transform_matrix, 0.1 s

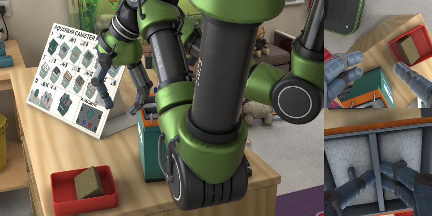R 493 -251 180, -8 4 -100, -66 75 8, 2, tips 0 -10 144, 12 9 146, -12 9 146. L 432 0 291, 0 0 -100, 98 21 0, 40, tips 0 30 146, 12 -28 146, -12 -28 147. Base. Camera -134 695 672, 51 -76 -40, -83 -55 -2
right matrix: -0.749 -0.658 -0.078 0.493 -0.662 0.749 0.039 -0.251 0.033 0.081 -0.996 0.180; gripper: 0.002; thumb: 0.000 -0.010 0.144; index: 0.012 0.009 0.146; middle: -0.012 0.009 0.146
left matrix: -0.214 0.977 0.004 0.432 0.977 0.213 0.003 0.000 0.002 0.004 -1.000 0.291; gripper: 0.040; thumb: 0.000 0.030 0.146; index: 0.012 -0.028 0.146; middle: -0.012 -0.028 0.147
base: 0.000 0.000 0.000

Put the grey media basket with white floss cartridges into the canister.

right matrix: -0.749 -0.658 -0.076 0.493 -0.661 0.749 0.038 -0.253 0.032 0.078 -0.996 0.159; gripper: 0.000; thumb: 0.000 0.009 0.135; index: 0.012 -0.009 0.137; middle: -0.012 -0.008 0.138
left matrix: -0.213 0.977 0.003 0.432 0.977 0.213 0.003 -0.001 0.002 0.004 -1.000 0.291; gripper: 0.041
